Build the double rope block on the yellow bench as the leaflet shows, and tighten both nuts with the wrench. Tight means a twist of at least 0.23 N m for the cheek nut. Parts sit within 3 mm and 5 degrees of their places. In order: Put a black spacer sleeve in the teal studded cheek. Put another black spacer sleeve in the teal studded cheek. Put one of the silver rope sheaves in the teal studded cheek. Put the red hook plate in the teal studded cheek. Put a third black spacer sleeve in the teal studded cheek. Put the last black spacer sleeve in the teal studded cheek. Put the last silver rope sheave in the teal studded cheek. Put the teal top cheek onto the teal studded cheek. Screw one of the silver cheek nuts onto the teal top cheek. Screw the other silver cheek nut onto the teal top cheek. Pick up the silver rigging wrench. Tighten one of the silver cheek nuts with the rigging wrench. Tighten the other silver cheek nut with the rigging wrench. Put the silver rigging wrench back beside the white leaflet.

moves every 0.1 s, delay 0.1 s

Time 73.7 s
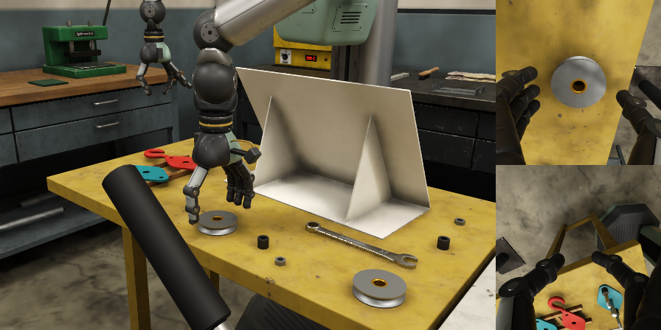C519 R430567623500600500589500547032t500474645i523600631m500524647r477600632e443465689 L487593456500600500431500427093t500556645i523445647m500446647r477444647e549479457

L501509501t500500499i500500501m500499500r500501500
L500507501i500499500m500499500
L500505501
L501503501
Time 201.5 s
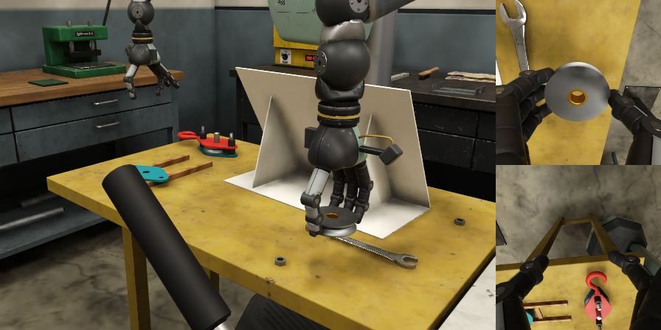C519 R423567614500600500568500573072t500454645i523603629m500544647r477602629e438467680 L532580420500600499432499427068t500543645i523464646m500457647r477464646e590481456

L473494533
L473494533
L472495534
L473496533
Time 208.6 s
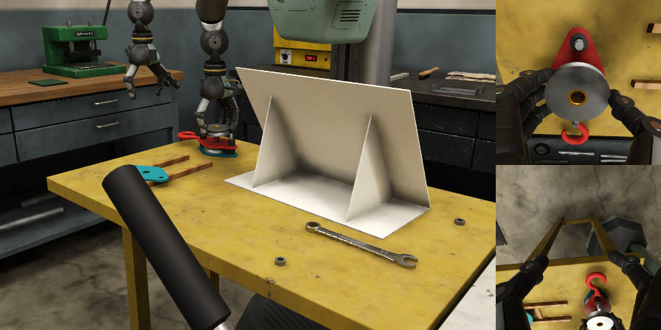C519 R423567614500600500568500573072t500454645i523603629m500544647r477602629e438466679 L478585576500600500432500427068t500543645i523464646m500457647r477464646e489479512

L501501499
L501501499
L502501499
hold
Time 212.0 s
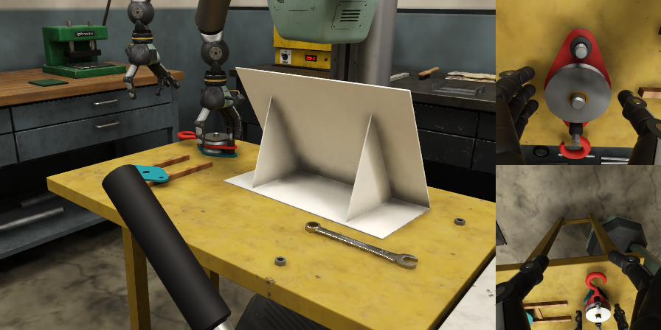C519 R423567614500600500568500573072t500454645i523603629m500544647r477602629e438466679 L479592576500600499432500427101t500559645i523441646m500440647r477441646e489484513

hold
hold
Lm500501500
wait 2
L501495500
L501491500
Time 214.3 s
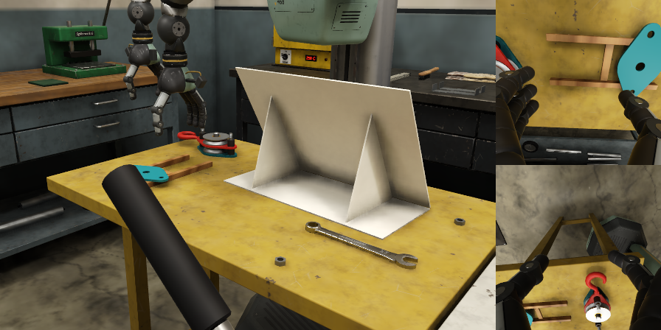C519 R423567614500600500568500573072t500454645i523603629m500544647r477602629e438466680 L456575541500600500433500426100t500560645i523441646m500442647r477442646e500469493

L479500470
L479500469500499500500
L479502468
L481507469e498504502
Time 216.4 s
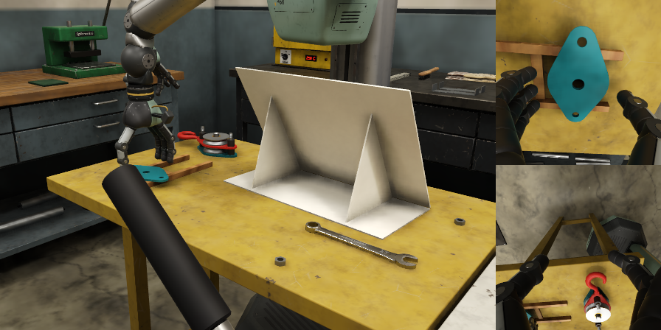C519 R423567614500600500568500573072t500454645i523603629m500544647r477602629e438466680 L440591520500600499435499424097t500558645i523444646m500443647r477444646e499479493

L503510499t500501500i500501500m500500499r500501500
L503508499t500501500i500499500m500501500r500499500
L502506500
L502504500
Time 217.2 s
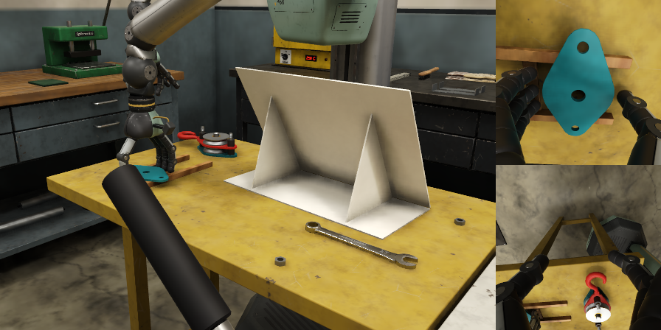C519 R423567614500600500568500573072t500454645i523603629m500544647r477602629e438466680 L440597519500600499435499424096t500558645i523444646m500444647r477444647e498483494

hold
Lt500497500i500504500m500503500r500504500
Lt500495500i500505500m500504500r500505500
Li500505500m500504500r500505500
Li500505500m500504500r500505500
Lt500498500i500505500m500504500r500505500
Lt500498500i500505500m500504500r500505500
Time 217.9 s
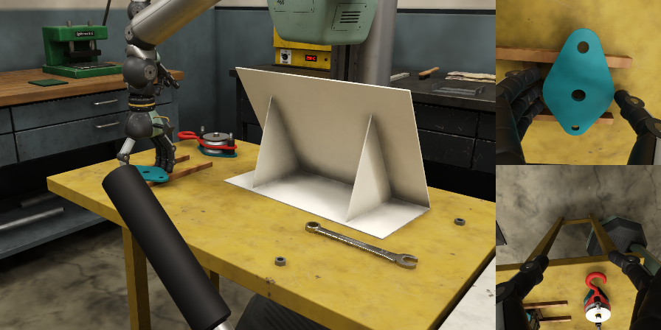C519 R423567614500600500568500573072t500454645i523603629m500544647r477602629e438466680 L440597519500600499435499424088t500554645i523449646m500448647r477449646e498483494

Lt500497500i500505500m500505500r500505500
Lt500496500i500505500r500505500
Lt500496500i500505500m500499500r500505500
Lt500501500i500505500m500499500r500505500
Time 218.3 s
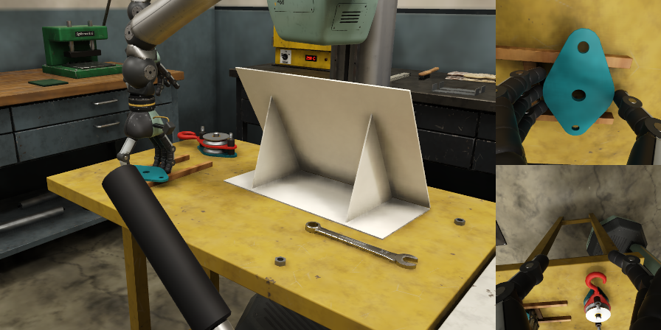C519 R423567614500600500568500573072t500454645i523603629m500544647r477602629e438466680 L440597519500600499435499424083t500552645i523456646m500451647r477455646e498483494

Lt500499500i500501500m500501500r500501500
Lt500491500i500504500m500505500r500504500
Lt500482499i500507500m500509500r500507500
Lt500477498i500510499m500511500r500511499
Li500511499m500511500
Lt500478498i500513499m500513500r500513499
hold
Li500512499
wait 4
L502498500
L502497500
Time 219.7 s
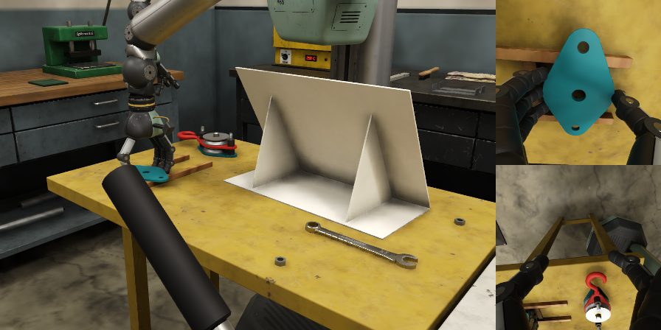C519 R423567614500600500568500573072t500454645i523603629m500544647r477602629e438466680 L440597519500600499435499424080t500549645i523458646m500452647r477457646e498483494

L502495499
L501494499
L501493500
L502493500
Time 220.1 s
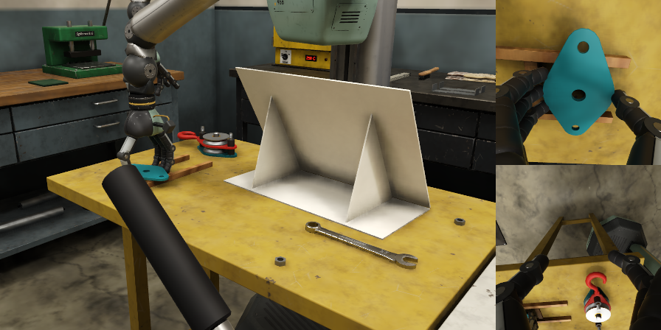C519 R423567614500600500568500573072t500454645i523603629m500544647r477602629e438466680 L441596519500600499435499424080t500549645i523458646m500452647r477457646e499483493

L502492500
L501493500
hold
hold
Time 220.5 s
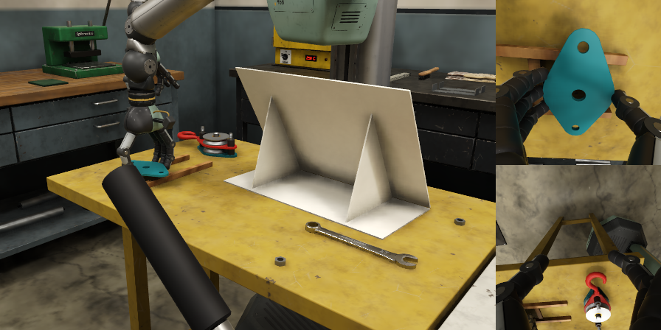C519 R423567614500600500568500573072t500454645i523603629m500544647r477602629e438466680 L441594519500600499435499424080t500549645i523458646m500452647r477457646e499481493

hold
L502495500
L502491500
L501487500
L502484500
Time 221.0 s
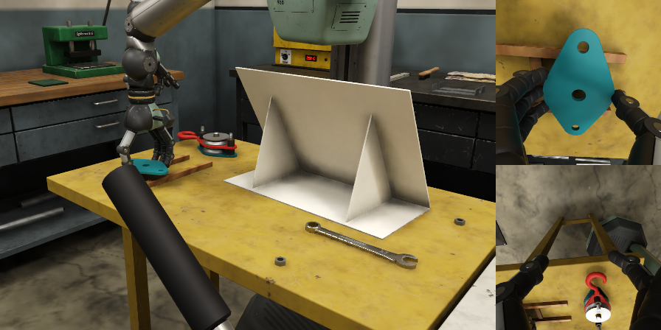C519 R423567614500600500568500573072t500454645i523603629m500544647r477602629e438466680 L441592519500600499435499424080t500549645i523458646m500452647r477457646e499480493

L502482500e500488501
L502480501
L503478505
L507478511
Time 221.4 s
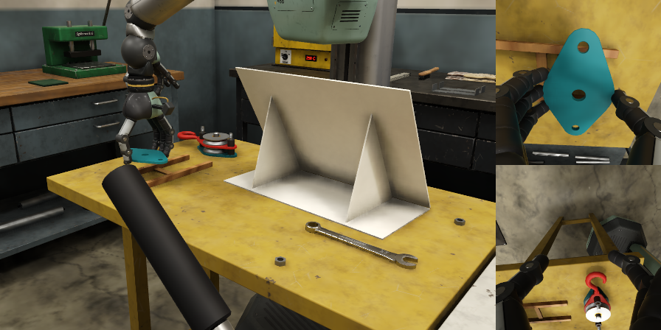C519 R423567614500600500568500573072t500454645i523603629m500544647r477602629e438466680 L440585519500600499435499424080t500549645i523458646m500452647r477457646e500475492

L509482517
L511488521501501500500
L512493523
L512495524
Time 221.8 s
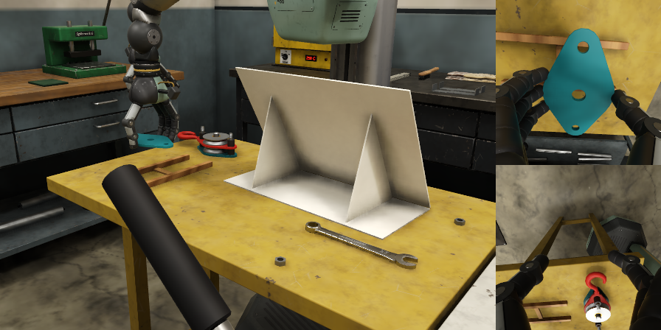C519 R423567614500600500568500573072t500454645i523603629m500544647r477602629e438466680 L444578527500600500434499425080t500549645i523458646m500452647r477457646e500471492

L513497525
L513497525
L513497525
L514496523e495498509
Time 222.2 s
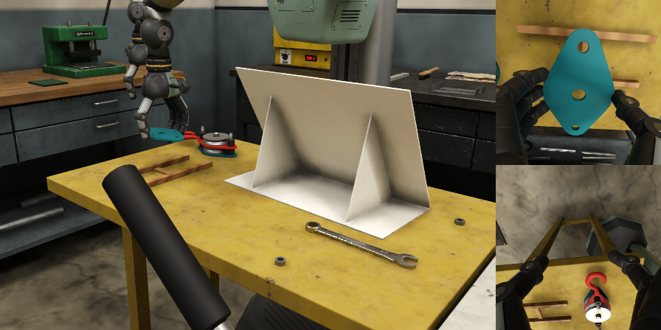C519 R423567614500600500568500573072t500454645i523603629m500544647r477602629e438466680 L449577538499600500434500425080t500549645i523458646m500452647r477457646e499471494

L514496523
L514496523
L516497522
L519498522
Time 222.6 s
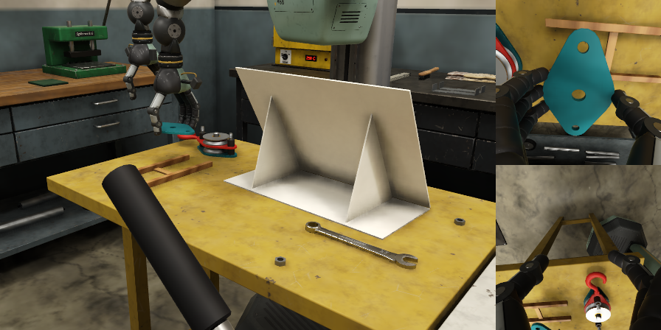C519 R423567614500600500568500573072t500454645i523603629m500544647r477602629e438466680 L454576548499600500434499425080t500549645i523458646m500452647r477457646e497471497

L519499521
L519499520
L519498520
L519498520e495499509
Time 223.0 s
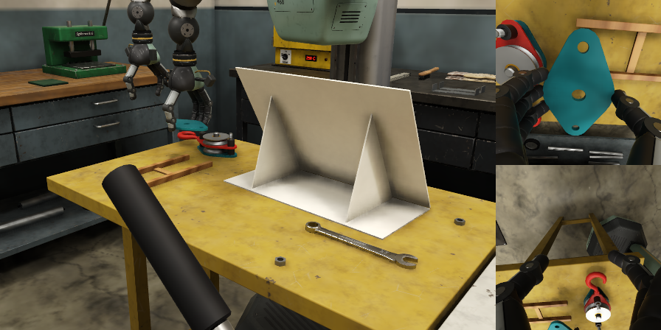C519 R423567614500600500568500573072t500454645i523603629m500544647r477602629e438466680 L462576558500600500434500425080t500549645i523458646m500452647r477457646e495472500

L519498520
L519498518
L520498518
L520499518
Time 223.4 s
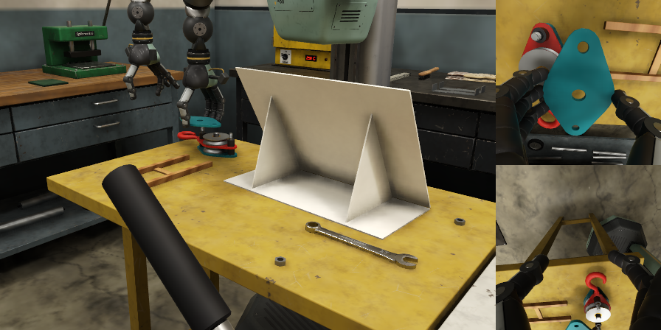C519 R423567614500600500568500573072t500454645i523603629m500544647r477602629e438466680 L470576566500600500434500425080t500549645i523458646m500452647r477457646e493472504

L519500517
L516501514
L512503511
L509506507
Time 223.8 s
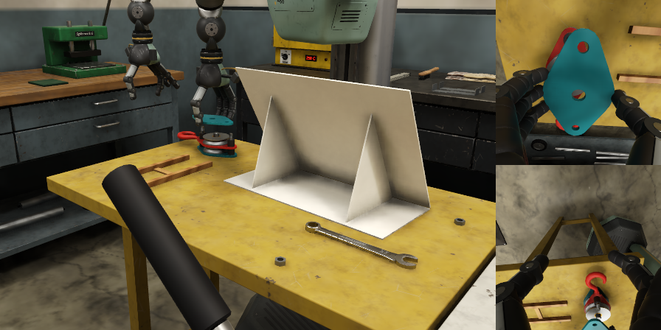C519 R423567614500600500568500573072t500454645i523603629m500544647r477602629e438466680 L477577574500600500434500425080t500549645i523458646m500452647r477457646e491474508

L505506503
L502505500
L501502499
hold
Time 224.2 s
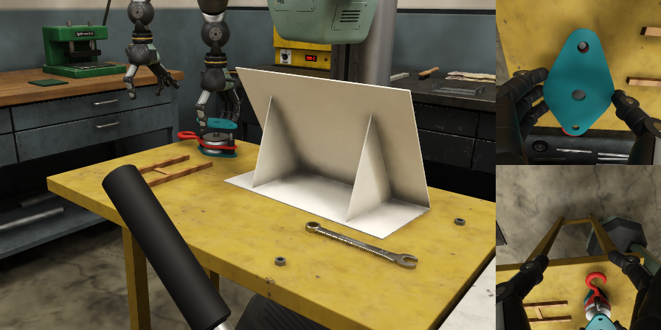C519 R423567614500600500568500573072t500454645i523603629m500544647r477602629e438466680 L479580576500600500434500425080t500549645i523458646m500452647r477457646e490476510

L502498500
hold
hold
L501500500
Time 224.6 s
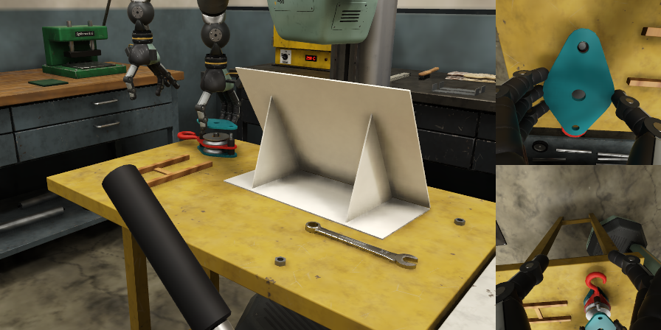C519 R423567614500600500568500573072t500454645i523603629m500544647r477602629e438466680 L479580576500600500434500425080t500549645i523458646m500452647r477457646e490477510

L501501500
L501502500
L501502500
L501502500
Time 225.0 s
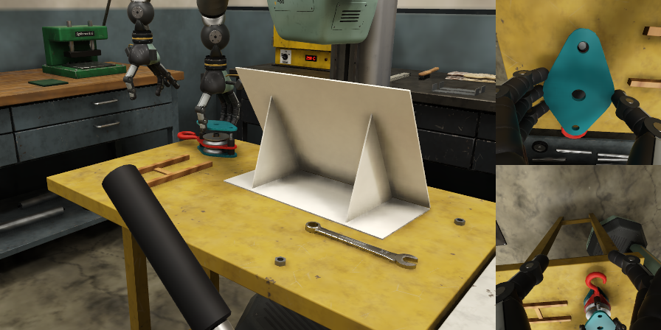C519 R423567614500600500568500573072t500454645i523603629m500544647r477602629e438466680 L479582576500600500434500425080t500549645i523458646m500452647r477457646e490477511

L502502500
L502502500
L501501500
hold
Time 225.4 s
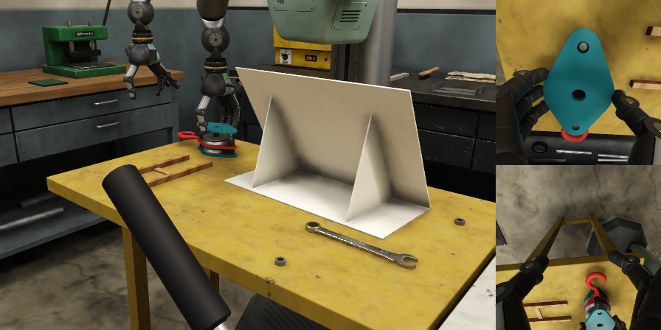C519 R423567614500600500568500573072t500454645i523603629m500544647r477602629e438466680 L479583576500600500434500425080t500549645i523458646m500452647r477457646e490479511

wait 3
L502499500
L502500500
L501501499
L501501499
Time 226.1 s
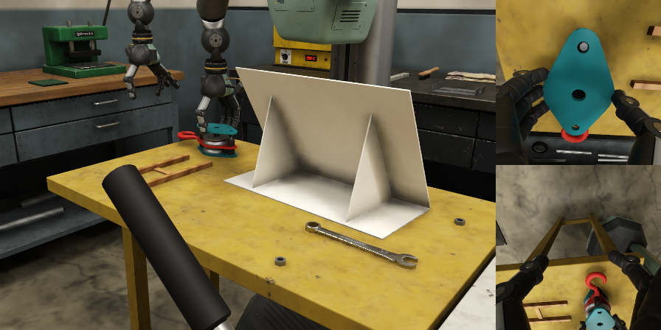C519 R423567614500600500568500573072t500454645i523603629m500544647r477602629e438466680 L479584576500600500434500425080t500549645i523458646m500452647r477457646e490479511

L501501499
L501501499
hold
L502499500
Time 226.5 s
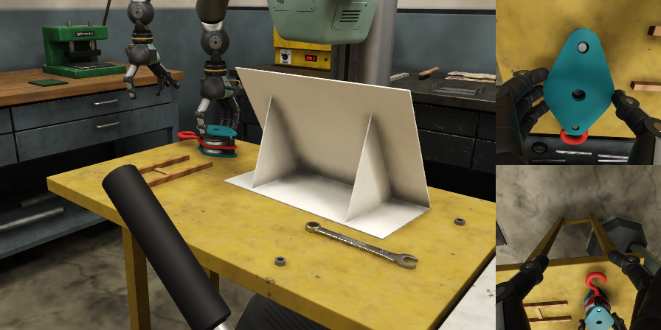C519 R423567614500600500568500573072t500454645i523603629m500544647r477602629e438466680 L479585576500600500434500425080t500549645i523458646m500452647r477457646e490480511

L502499500
hold
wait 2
L501500500
L501501500
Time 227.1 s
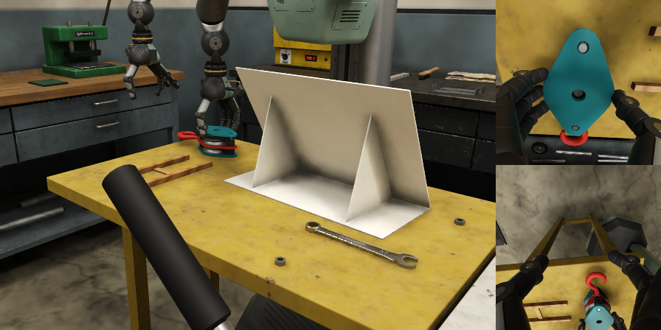C519 R423567614500600500568500573072t500454645i523603629m500544647r477602629e438466680 L479586576500600500434500425080t500549645i523458646m500452647r477457646e490480511

L502501500
L502500499
L501500499
L501501500e499498502
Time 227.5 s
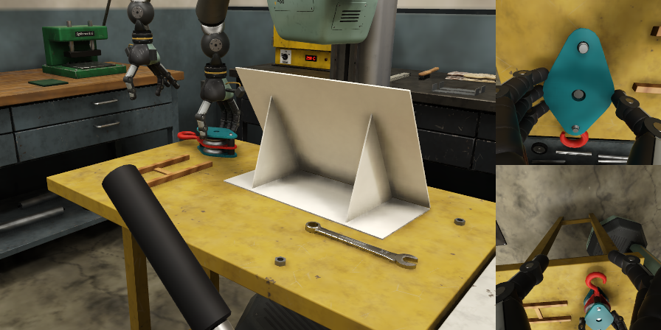C519 R423567614500600500568500573072t500454645i523603629m500544647r477602629e438466680 L479587576500600500434500425080t500549645i523458646m500452647r477457646e490481511

L501502500
L501501500
hold
L502500500
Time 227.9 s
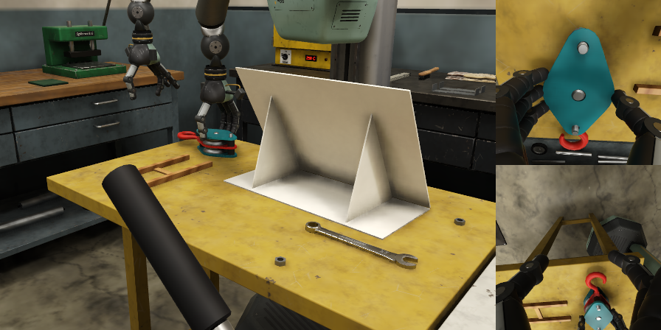C519 R423567614500600500568500573072t500454645i523603629m500544647r477602629e438466680 L479588576500600500434500425080t500549645i523458646m500452647r477457646e489481512

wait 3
L501499500
L501500500
hold
hold
L501501500t500489500i500506500m500506500r500506500
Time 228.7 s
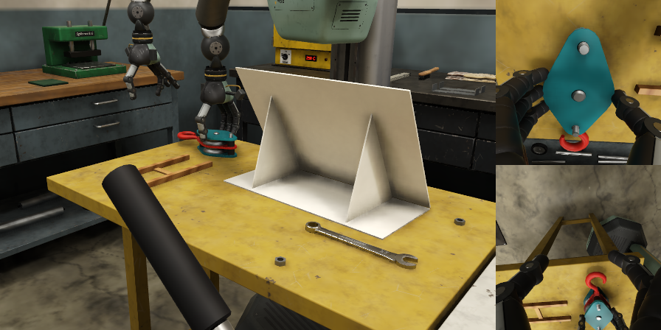C519 R423567614500600500568500573072t500454645i523603629m500544647r477602629e438466679 L479589576500600500434500425080t500549645i523458646m500452647r477457646e489481512

Lt500499500i500500501m500500501r500500501
Lt500501500i500499500m500499500r500499500
hold
Lt500501500i500499500m500499500r500499500
Li500499500m500499500r500499500
Lt500504500i500495500m500495500r500495500
Lt500508500i500489500m500492500r500490500
Lt500510500i500487500m500490500r500488500
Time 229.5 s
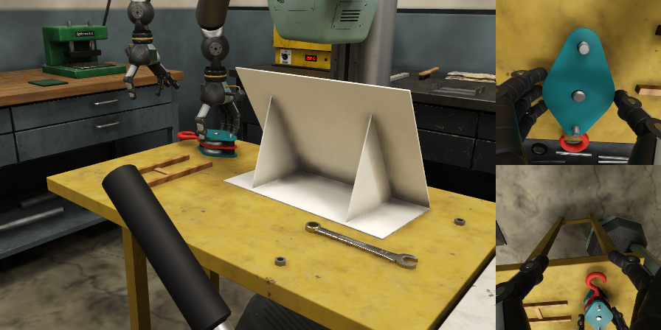C519 R423567614500600500568500573072t500454645i523603629m500544647r477602629e438466679 L479589576500600500434500425086t500552645i523455647m500449647r477454647e489482512

Lt500506500m500494500
hold
Lm500501500
hold
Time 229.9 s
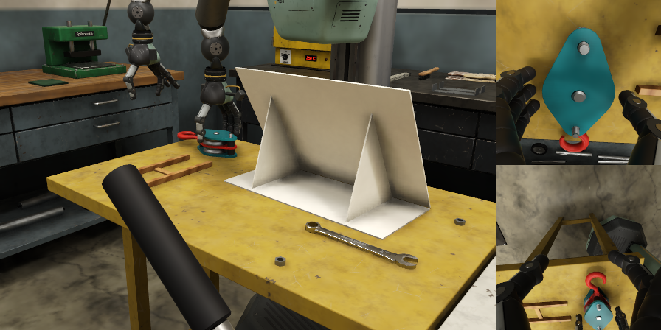C519 R423567614500600500568500573072t500454645i523603629m500544647r477602629e438466679 L479589576500600500434500425101t500560645i523442647m500441647r477443647e489482512

hold
Lr500499500
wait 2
L502497499
L502494499
L501491499
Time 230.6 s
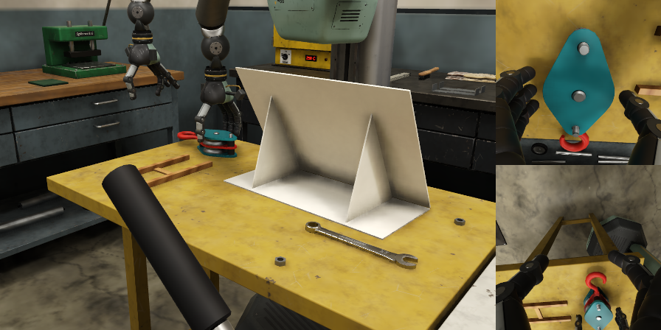C519 R423567614500600500568500573072t500454645i523603629m500544647r477602629e438466679 L479588576500600500434500425101t500560645i523442647m500441647r477442647e489482512

L501489499
L502486499
L502484499
L501482500
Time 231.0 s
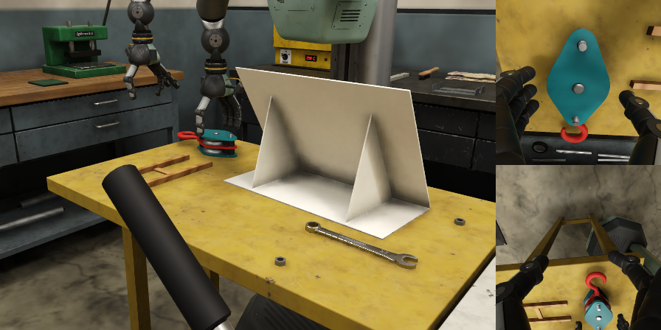C519 R423567614500600500568500573072t500454645i523603629m500544647r477602629e438466679 L479583576500600500434500425101t500560645i523442647m500441647r477442647e490479511

L502483500
L502485500
L501487500
L501491500
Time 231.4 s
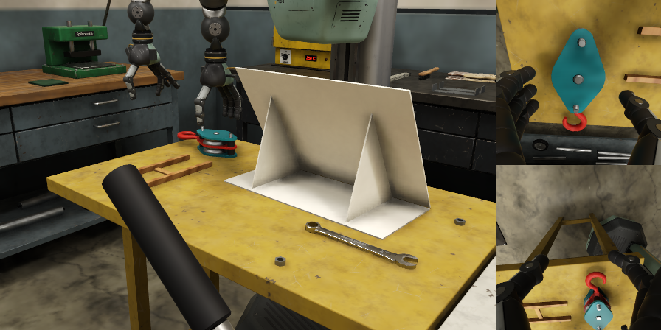C519 R423567614500600500568500573072t500454645i523603629m500544647r477602629e438466679 L479576576499600500434500425101t500560645i523442647m500441647r477442647e490474510

L502493499
hold
L501498500
hold
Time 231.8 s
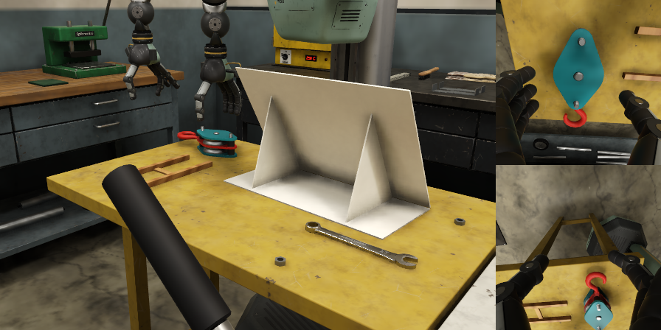C519 R423567614500600500568500573072t500454645i523603629m500544647r477602629e438466679 L479574576500600500434500425101t500560645i523442647m500441647r477442647e491472510

hold
hold
Lt500502501i500493499m500498500r500493499
Lt500508501i500483497m500493500r500482497
Lt500511501i500470491m500488500r500470492
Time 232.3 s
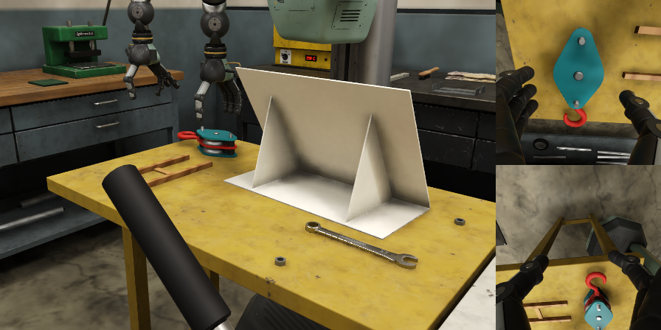C519 R423567614500600500568500573072t500454645i523603629m500544647r477602629e438466679 L479574576500600500434500425103t500561645i523439646m500440647r477439647e491472510

Lt500511500i500464485m500487499r500462483
Li500471485r500472485
Lt500506499
hold
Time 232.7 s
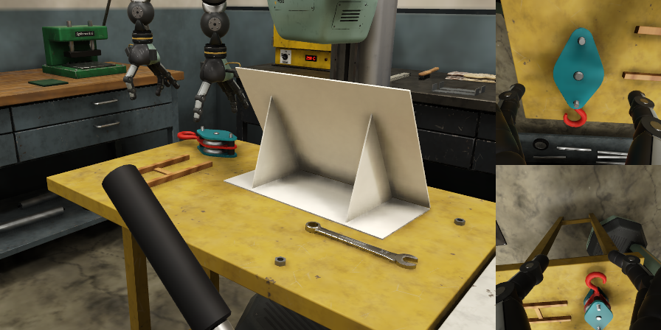C519 R423567614500600500568500573072t500454645i523603629m500544647r477602629e438466679 L479574576500600500434500425126t500573646i523401632m500427646r477400632e491472510

Lr500498498
L501499499t500498500m500503501
L498498495t500494500m500506500
L495497491t500491500m500509500
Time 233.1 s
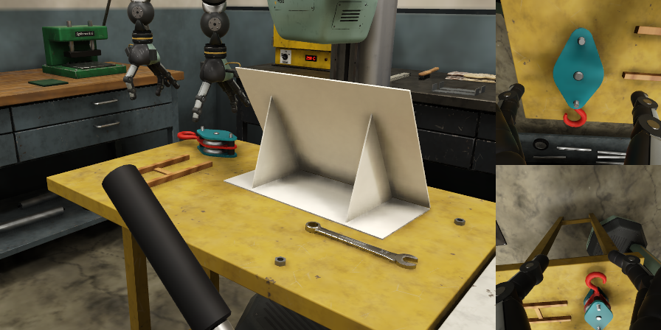C519 R423567614500600500568500573072t500454645i523603629m500544647r477602629e438466679 L479574576500600500434500425126t500574645i523398629m500427647r477398629e491472510

L491496487t500489500m500511500
L487495482499500500500t500490500m500511500
L483495476t500492500m500511500
L479496470t500494500m500511500e509492484
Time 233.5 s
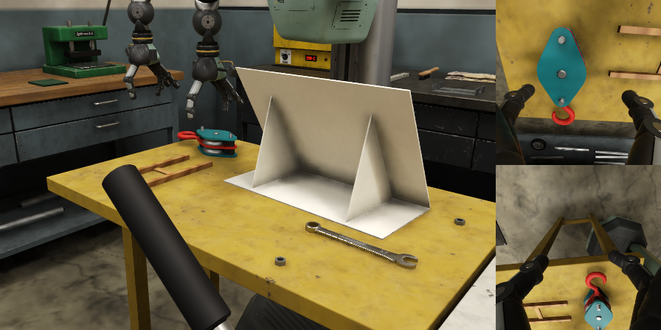C519 R423567614500600500568500573072t500454645i523603629m500544647r477602629e438466679 L473572569500600499434499425104t500563646i523398629m500441647r477397629e492471506

L475497464t500494499m500511500
L473497461t500494499m500512498
L472497460t500493499m500512494
L472497460t500492500m500512490
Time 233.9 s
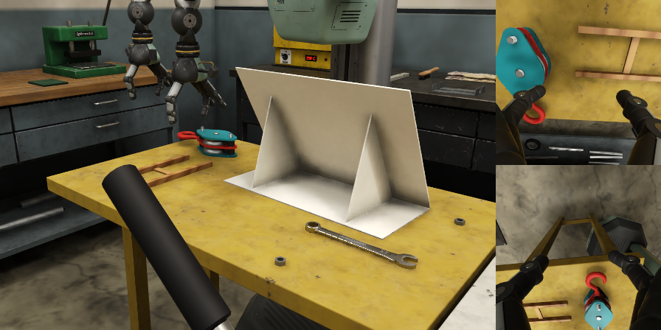C519 R423567614500600500568500573072t500454645i523603629m500544647r477602629e438466680 L461571553500600499434499425084t500556645i523398629m500455646r477397629e497468498

L473498461t500491500m500511487
L473499461t500491497m500510489
L473500460t500490494m500510493e502498498
L475500459t500490491m500510497
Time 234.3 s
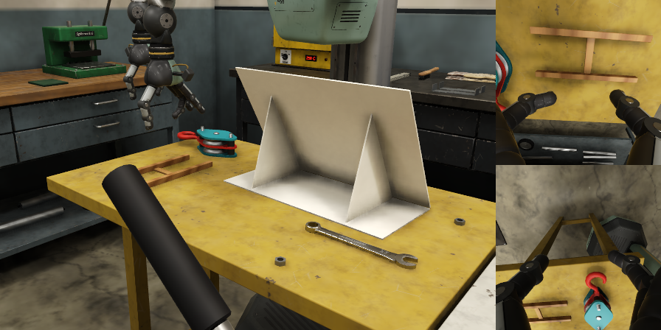C519 R423567614500600500568500573072t500454645i523603629m500544647r477602629e438466680 L448571536500600499434500425060t500547644i523398629m500469632r477397629e500467493

L480500457t500490488m500506499
L486501454t500490489m500505500
L496502453500499500500t500491492
L506502452t500492496
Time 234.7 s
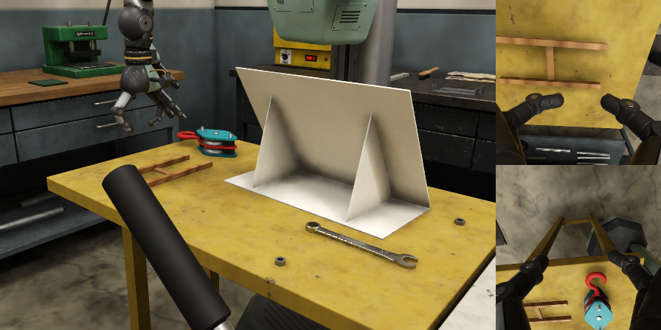C519 R423567614500600500568500573072t500454645i523603629m500544647r477602629e438466680 L440571516500600499434500425039t500533631i523398629m500477630r477397629e502467491

L518502455t500493499
L526502459t500494500
L532504460499499500500t500495500m500502499r500501501e527497474
L534505462t500494499i500502502m500506498r500504504
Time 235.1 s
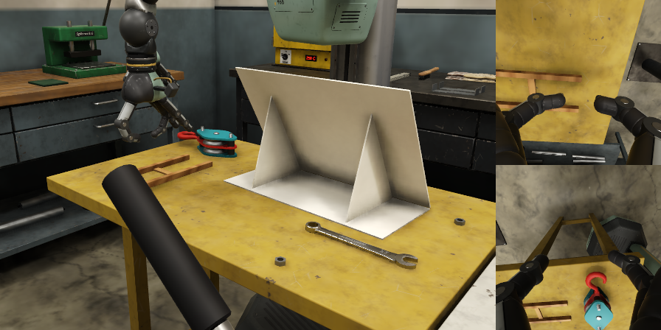C519 R423567614500600500568500573072t500454645i523603629m500544647r477602629e438466680 L448573497500600499434500424030t500526629i523398629m500478631r477397629e511467480

L534504463500499500500t500499500i500500499m500499500r500500501
L535503463m500498501
L534503463500499500500
L534503463i500496496r500499499
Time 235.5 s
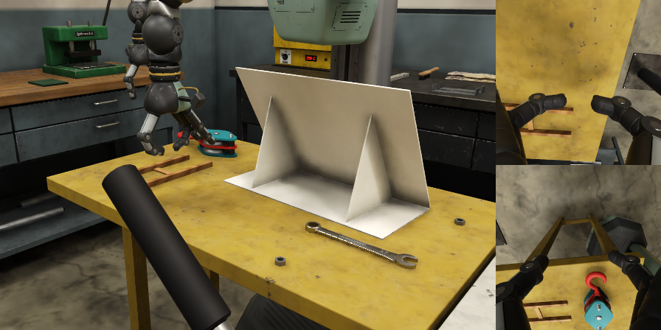C519 R423567614500600500568500573072t500454645i523603629m500544647r477602629e438466680 L463575480500600499435499424027t500523629i523401632m500479630r477399630e525467469

L533502464500499500500i500496496r500498498e533507482
L534502464i500496496
L534502463500499500500i500496496
L533502463i500496496e532510489
